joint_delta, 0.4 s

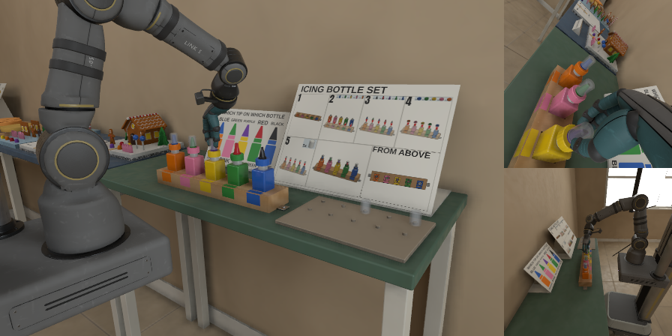R joints 7 7 9 112 42 58 -98, 425 111 136, 0 0 -100, 23 97 0, 14, tips 13 26 104, 19 53 105, 5 51 105. Torso joints 510. Base. Camera -97 -661 329, 62 74 -28, 76 -65 -4

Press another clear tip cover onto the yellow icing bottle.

R500506501503502493495486t500499500i500499500m500499500 B500500500
